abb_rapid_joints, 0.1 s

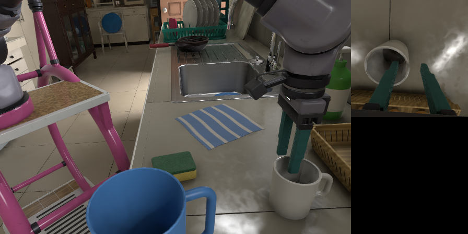R joints -28 55 -1 68 -17 67 -36, 863 245 983, 0 0 -100, -71 71 0, 42. Camera 976 -155 1291, -63 60 -49, 72 70 -6
MoveAbsJ [-28.3,55.4,-0.7,67.6,-17.5,66.8,-35.9], vmax, fine, tool0;
g_MoveTo 42.0;

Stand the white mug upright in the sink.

MoveAbsJ [-28.2,56.7,-0.6,67.9,-17.1,64.7,-35.1], vmax, fine, tool0;
